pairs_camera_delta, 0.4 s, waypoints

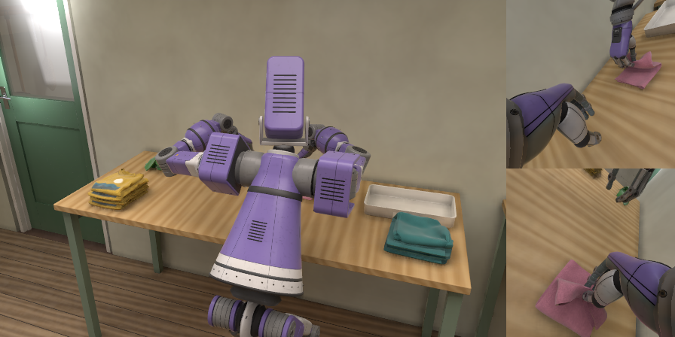R 228 39 1937, 30 91 30, -85 11 51, 3, tips 17 39 124, 22 57 125, 4 55 124, -13 52 122. L -39 -40 1942, 1 92 39, -74 27 -62, 34, tips 15 -22 125, 21 -71 125, 4 -71 125, -13 -72 122. Base. Camera 879, -1 -92 -39

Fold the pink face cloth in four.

R: position x=-12 y=+17 z=+13 rotation rx=-0.8 ry=+1.0 rz=-2.1 grip=-3 thumb thumb_x=+0 thumb_y=+18 thumb_z=-7 index index_x=-1 index_y=-12 index_z=-4 middle middle_x=+1 middle_y=-4 middle_z=-2 ring ring_x=+0 ring_y=+0 ring_z=+0 | L: grip=-1 thumb thumb_x=+0 thumb_y=+0 thumb_z=+0 index index_x=+0 index_y=+1 index_z=+0 middle middle_x=+0 middle_y=+1 middle_z=+0 ring ring_x=+0 ring_y=+0 ring_z=+0 | base forward=+0 left=+0 turn_left=+0.0
